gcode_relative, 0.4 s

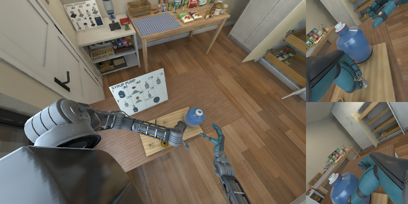R 570 -52 984, 6 96 -27, 100 -6 0, 96, tips 15 -12 123, 21 106 124, 4 106 125, -13 107 122. L 438 55 906, 0 0 -100, -96 -28 0, 12, tips 15 -31 124, 24 -59 126, 6 -59 125, -10 -41 59. Base. Camera 196 51 1668, 25 36 -90, 82 -58 0

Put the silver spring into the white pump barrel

T2 G91 G1 X0.0 Y0.1 Z1.3 A0.0 B0.0 C0.0 S0.0
T2 M100 (ring) 0.0 -0.8 -1.6
